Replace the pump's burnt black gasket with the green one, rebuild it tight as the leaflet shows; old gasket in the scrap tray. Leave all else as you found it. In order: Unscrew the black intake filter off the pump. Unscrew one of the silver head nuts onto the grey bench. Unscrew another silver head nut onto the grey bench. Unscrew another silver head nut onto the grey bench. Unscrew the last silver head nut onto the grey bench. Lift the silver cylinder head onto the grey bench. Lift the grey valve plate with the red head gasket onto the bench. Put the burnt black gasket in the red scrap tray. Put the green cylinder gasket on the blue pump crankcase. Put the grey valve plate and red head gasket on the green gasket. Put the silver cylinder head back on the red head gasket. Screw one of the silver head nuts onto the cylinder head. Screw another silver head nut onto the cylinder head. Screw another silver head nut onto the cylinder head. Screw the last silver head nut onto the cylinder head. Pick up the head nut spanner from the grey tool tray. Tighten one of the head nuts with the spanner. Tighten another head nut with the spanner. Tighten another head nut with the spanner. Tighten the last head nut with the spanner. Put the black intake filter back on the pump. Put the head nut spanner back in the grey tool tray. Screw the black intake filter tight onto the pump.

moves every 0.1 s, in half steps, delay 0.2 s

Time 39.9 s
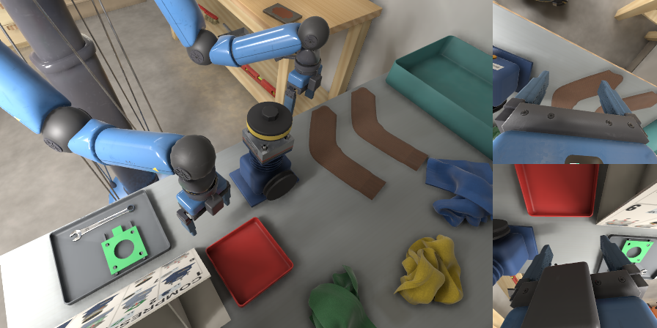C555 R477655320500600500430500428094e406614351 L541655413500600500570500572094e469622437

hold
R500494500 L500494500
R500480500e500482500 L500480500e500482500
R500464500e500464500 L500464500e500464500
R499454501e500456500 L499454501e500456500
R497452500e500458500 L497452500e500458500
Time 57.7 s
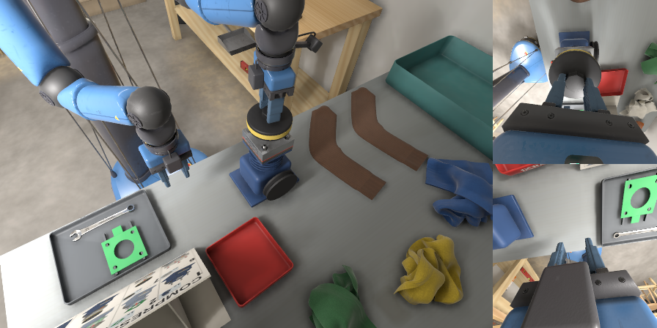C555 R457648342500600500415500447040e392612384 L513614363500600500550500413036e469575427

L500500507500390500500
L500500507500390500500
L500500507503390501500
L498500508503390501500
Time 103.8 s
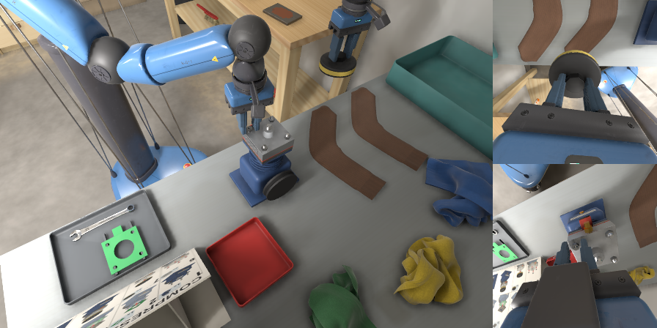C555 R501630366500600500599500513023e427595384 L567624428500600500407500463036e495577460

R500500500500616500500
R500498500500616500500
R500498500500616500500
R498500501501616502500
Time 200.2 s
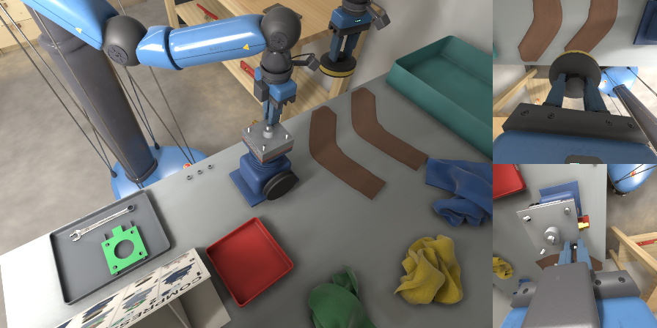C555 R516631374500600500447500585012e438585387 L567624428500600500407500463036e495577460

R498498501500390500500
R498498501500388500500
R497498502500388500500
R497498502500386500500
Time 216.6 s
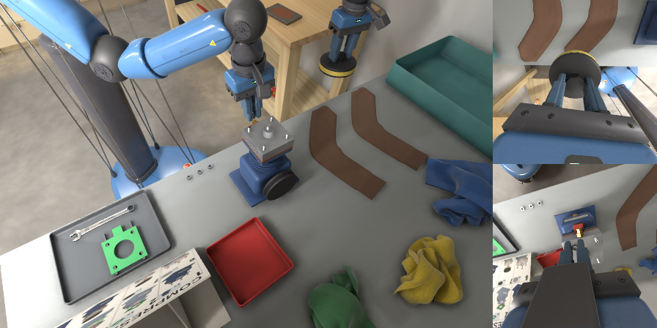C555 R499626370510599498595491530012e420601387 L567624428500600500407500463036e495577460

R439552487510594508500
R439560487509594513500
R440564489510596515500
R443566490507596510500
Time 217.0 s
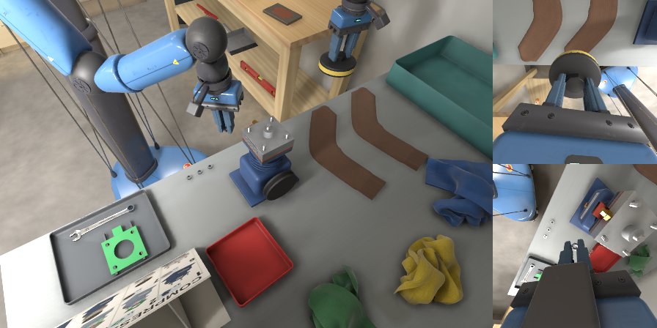C555 R485635367507600498590493458012e408607388 L567624429500600500407500463036e495577460

R445564488502594503500
R446564487500594500500
R446564487500596500500
R445564488500596500500
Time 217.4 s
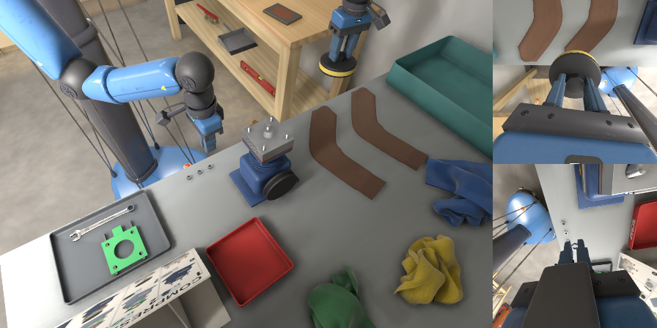C555 R472650364500600500539500408012e397611389 L567624428500600500407500463036e495577460

R446564487500594500500
R446566487500594500500
R446566487500596500500
R447564489499594498500
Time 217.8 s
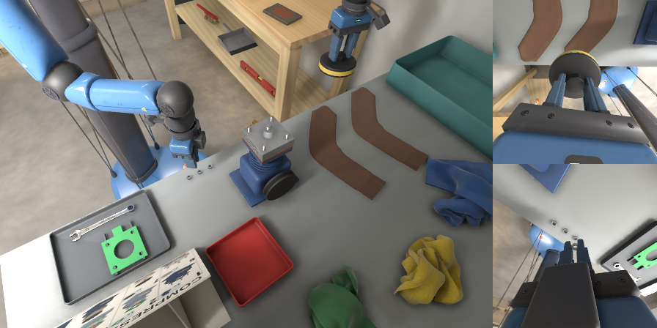C555 R460665361500600500467500406012e385614392 L567624429500600500407500463036e495577460

R453560490499586498500
R471548495500552500500
R489534498500518500500
R499516498
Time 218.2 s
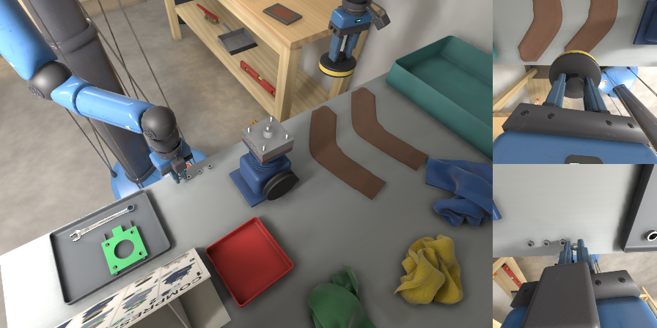C555 R449679359500600500416500446012e378615394 L567624428500600500407500463036e495577460

hold
hold
hold
R500500500500500500514
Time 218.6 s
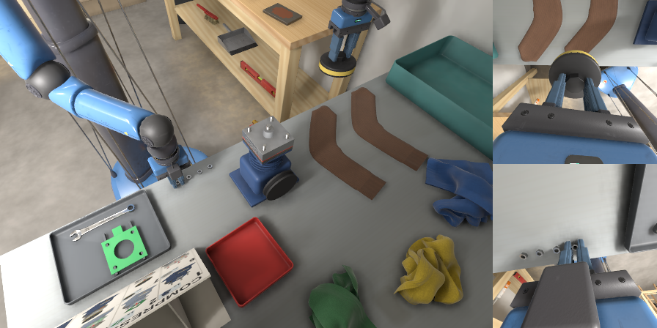C555 R449682359500600500414500449012e377615394 L567624429500600500407500463036e495577460

hold
hold
hold
hold
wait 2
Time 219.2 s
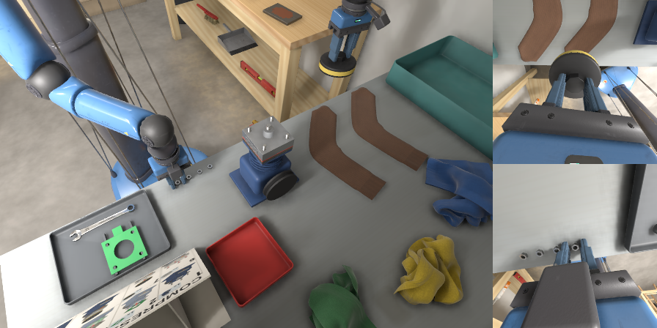C555 R449682359500600500414500449026e378615394 L567624428500600500407500463036e495577460

hold
R516466502
R534434504500500500504
R548420504
R555418504500500500506
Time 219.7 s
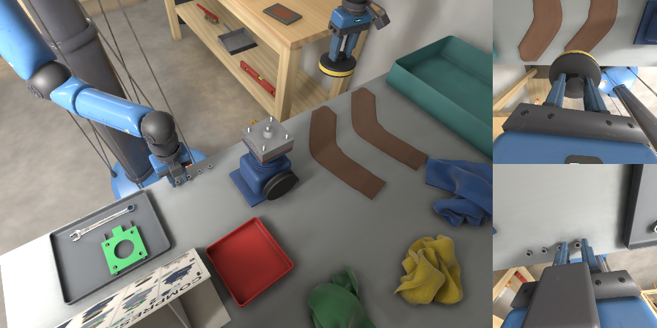C555 R453675359501600500414500449026e380615393 L567624428500600500407500463036e495577460

R560416504
R560416504501500502505
R560416504
R560418504500500500500
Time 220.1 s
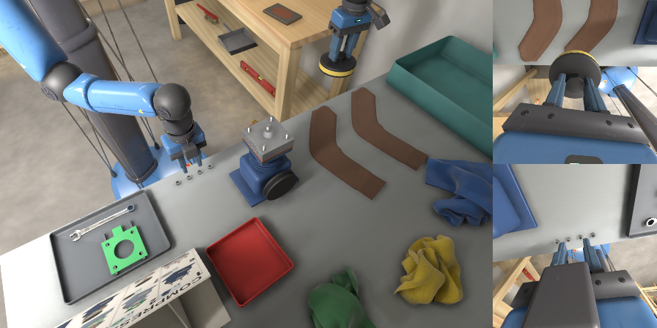C555 R466656360500600500414500449035e392613389 L567624428500600500407500463036e495577460

R560418504497498492500
R562418503496500486505
R564418503495500482500
R567420504495500482500
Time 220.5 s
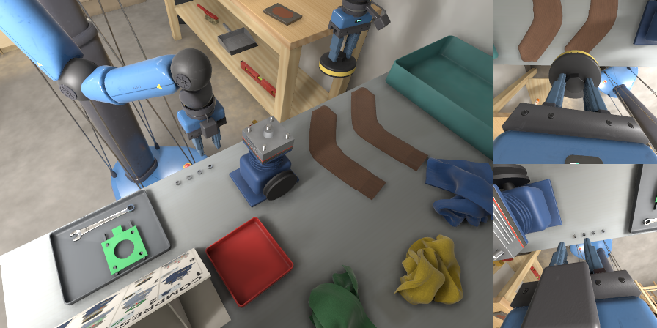C555 R479638360505600498414504449040e405608386 L567624428500600500407500463036e495577460

R572434503497500488500
R577450504499500496505
R583468506504500509500
R584484507507500522500
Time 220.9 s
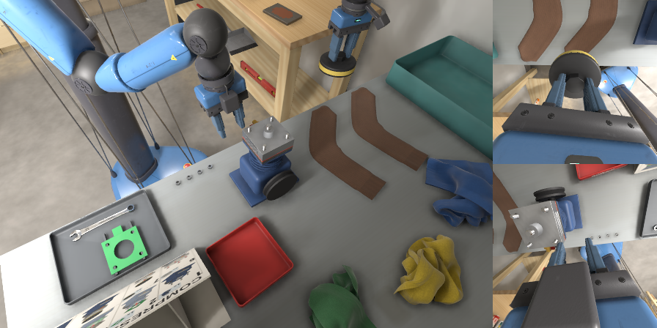C555 R496623361514599496415510449045e419601384 L567624429500600500407500463036e495577460

R572498508506500520500
R555510507503500512500
R528510503
hold
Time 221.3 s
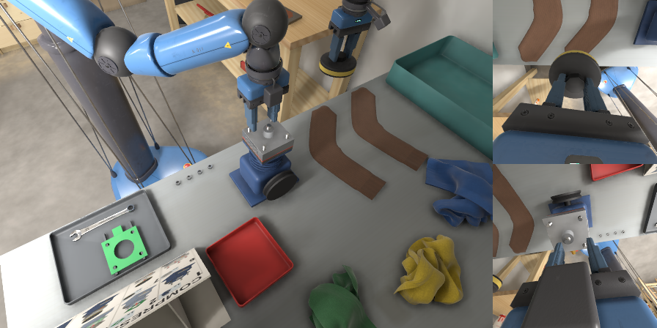C555 R512623363500600500414500449045e437585382 L568624428500600500407500463036e495577460

hold
R497500499500500500500
R500500500
hold
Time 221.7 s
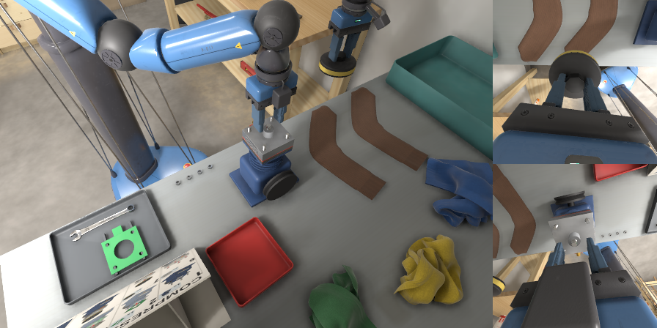C555 R513623363500600500414500449045e437584382 L567624428500600500407500463036e495577460

hold
hold
R500520500500498500493
R500538500
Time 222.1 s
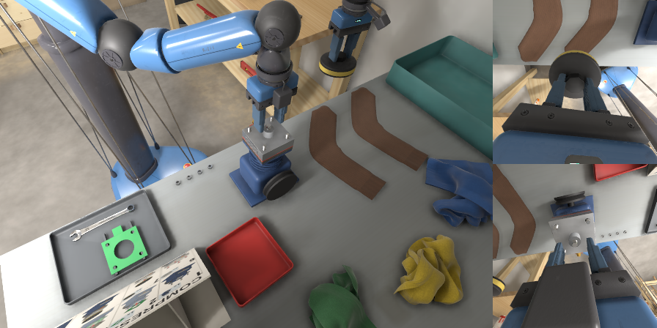C555 R513623363500600500414500449045e438584382 L568624429500600500407500463036e495577460

R500536500
R500524500
R500512500
hold
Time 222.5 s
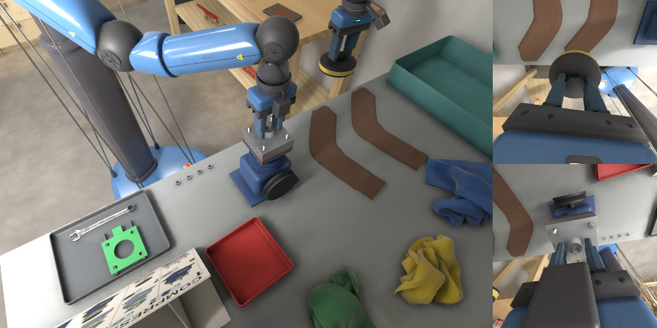C555 R513630363500600500414500448038e437585382 L567624428500600500407500463036e495577460

hold
R498498501500500500462
hold
hold
hold
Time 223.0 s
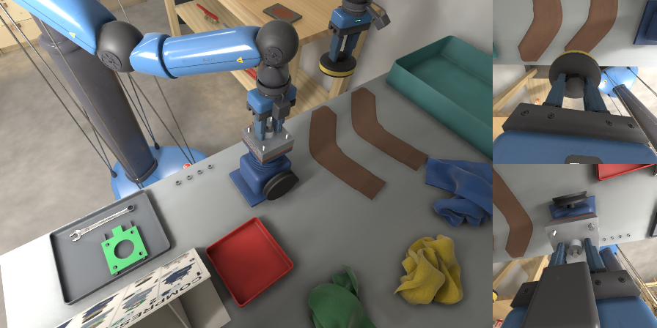C555 R513631363500600500414500448036e437585382 L567624429500600500407500463036e495577460

hold
hold
R500490500
R500482500
R500466500
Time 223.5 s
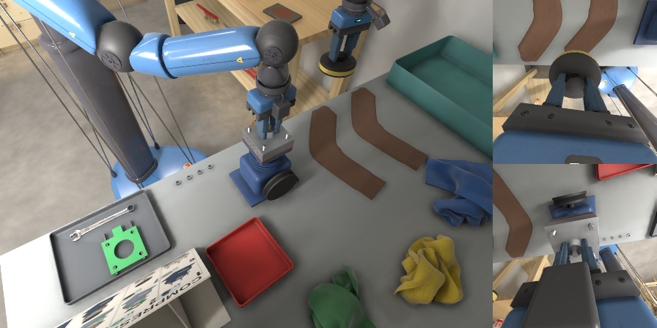C555 R513631363500600500414500448026e437585382 L567624428500600500407500463036e495577460

R498454501
R498448501
R498454501
R498470501
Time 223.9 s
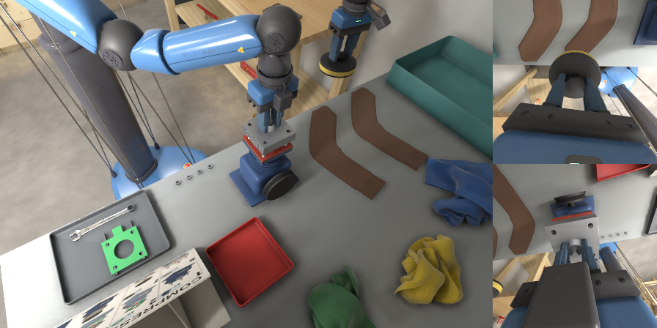C555 R513622363500600500414500448026e438584382 L567624428500600500407500463036e495577460

hold
hold
hold
R482490480498500494500
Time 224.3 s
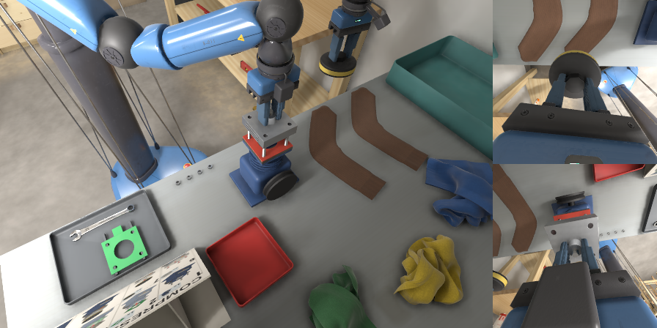C555 R513619363500600500414500448026e439583381 L567624428500600500407500463036e495577460

R464484456496500486500
R448492439495500484500
R438504428496500486500
R433510424496500491500
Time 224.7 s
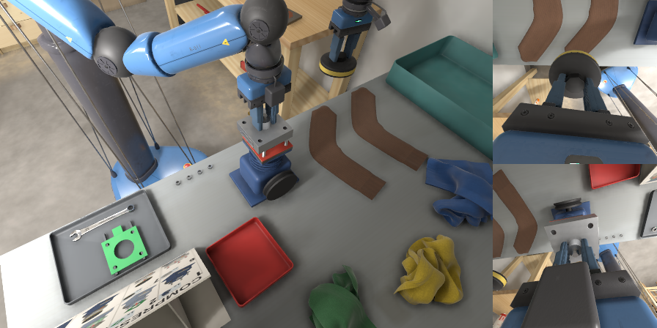C555 R507617355508600497415505448026e431590379 L568624429500600500407500463036e495577460

R437512429495500496500
R444524441499500506500
R455538453503500512500
R465554468507500517500
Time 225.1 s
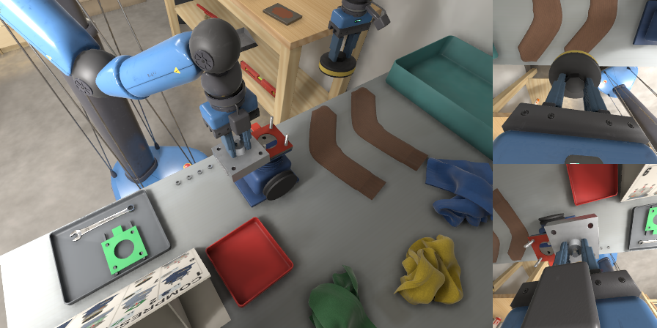C555 R493622339511599495415507448026e421596374 L567624428500600500407500463036e495577460

R475568480508500516500
R487582492504500509500
R494590499
R497594502
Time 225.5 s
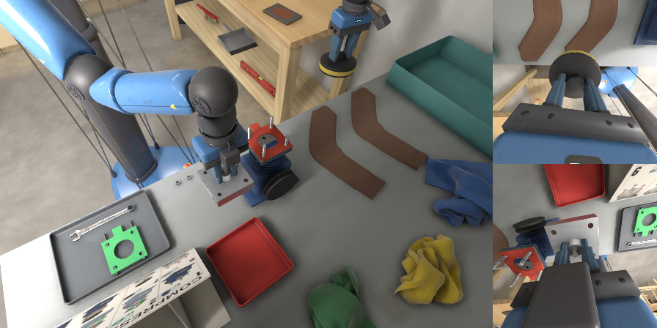C555 R488638334500600500415500448026e419597371 L568624428500600500407500463036e495577460

R498594501
R499594503
R501592502
R501578502
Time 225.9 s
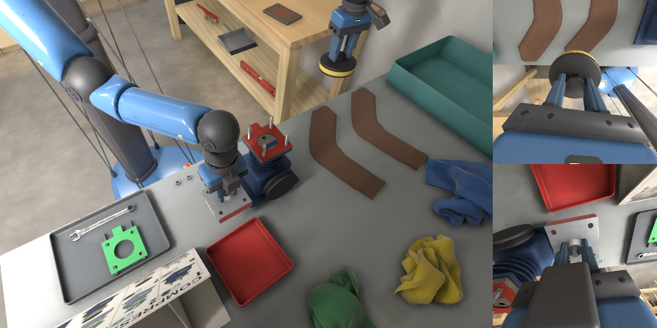C555 R487660334500600500415500448026e417599372 L567624428500600500407500463036e495577460

R500558500
R500534500
R498514501
R499502503
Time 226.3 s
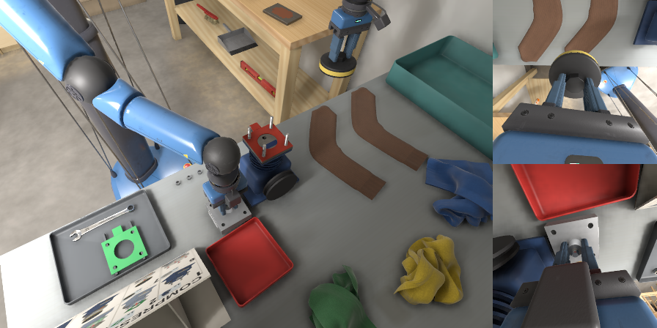C555 R487675334500600500415500448026e419597371 L568624428500600500407500463036e495577460

R499498503
hold
hold
R500498500500500500518
hold
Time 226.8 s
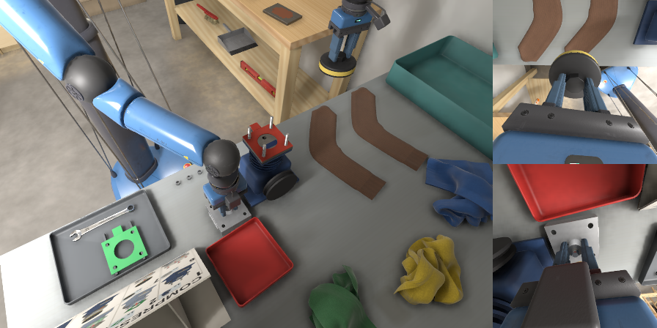C555 R487675334500600500415500448026e419597371 L567624428500600500407500463036e495577460

hold
hold
hold
hold
hold
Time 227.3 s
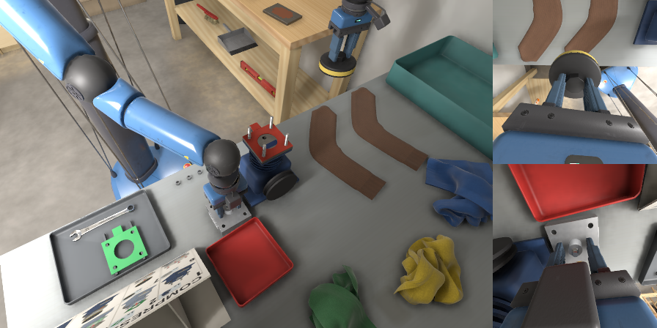C555 R487675334500600500415500448044e419597371 L567624428500600500407500463036e495577460

hold
R500474500
R501444502500500500507
R505424508
R511414517500500500515
R516406521
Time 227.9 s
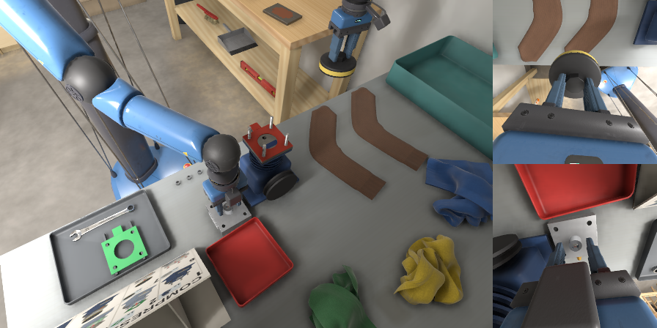C555 R488667334500600499415500448044e418598373 L567624428500600500407500463036e495577460

R519404521501500502516
R519404521
R520404523503500501507
R521408525
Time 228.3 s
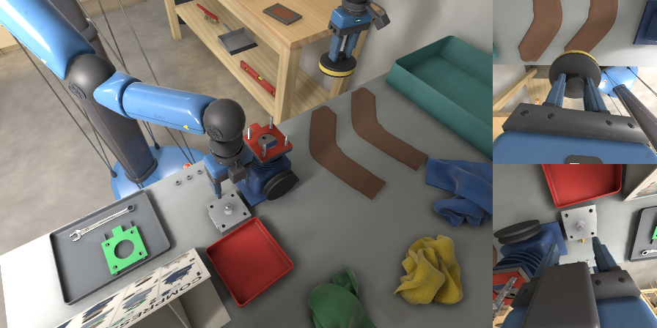C555 R491646338500600499415500448066e421597374 L567624429500600500407500463036e495577460

R524414530500500500508
R534428537497500495500
R542446546496500491508
R550468558501500497500
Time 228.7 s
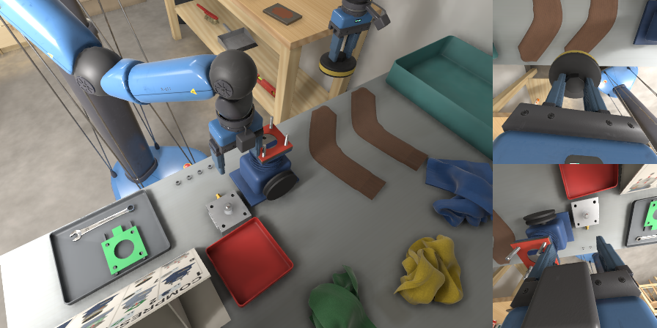C555 R497626344501600499415501448081e427592375 L567624428500600500407500463036e495577460

R554484565504500507505
R550502558503500508500
R538518544
R523536528
